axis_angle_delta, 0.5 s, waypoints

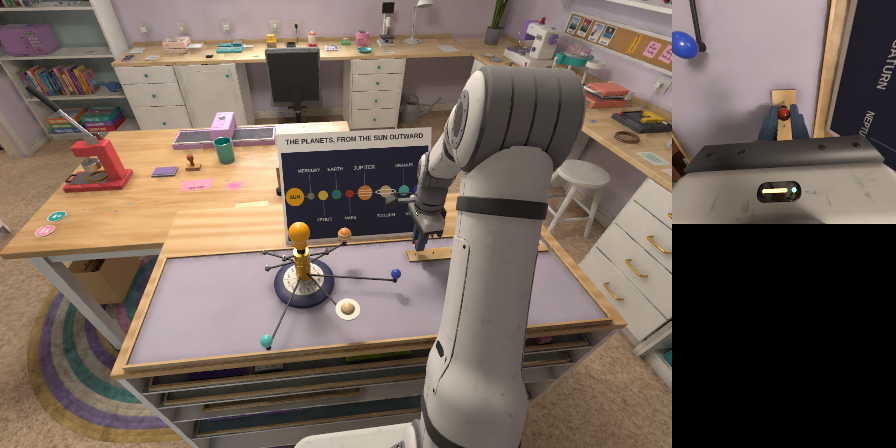R 558 -139 61, 0 0 -100, 100 5 0, 16. Base. Camera 7 140 658, 73 -8 -67, -11 -99 0

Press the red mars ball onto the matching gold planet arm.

position: 0.6 4.0 6.3; gripper: 1.1
base: 0.0 0.0 0.0
